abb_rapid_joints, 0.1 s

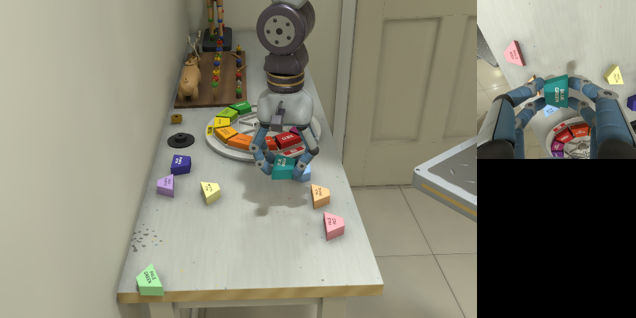R joints -36 39 129 1 12 -7, 554 244 96, 0 0 -100, 73 68 0, 33, tips 19 -25 146, 18 24 146, -18 24 146, -18 -25 146. Torso joints 520. Base. Camera 14 685 550, 71 -45 -54, -56 -83 -5
MoveAbsJ [-36.0,38.6,129.3,0.6,11.8,-7.4], vmax, fine, tool0;
g_MoveTo 33.3;
Set_thumb [18.6,-25.1,146.2];
Set_index [18.4,24.2,145.9];
Set_middle [-18.4,24.5,145.8];
Set_ring [-18.4,-24.7,145.9];
Set_torso [519.8];
Set_base [0.0,0.0,0.0];

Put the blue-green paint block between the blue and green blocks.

MoveAbsJ [-30.2,39.5,125.8,0.4,14.4,-3.5], vmax, fine, tool0;
g_MoveTo 18.7;
Set_thumb [18.5,-17.7,144.4];
Set_index [18.4,13.1,142.8];
Set_middle [-18.4,14.6,142.9];
Set_ring [-18.4,-13.6,143.1];
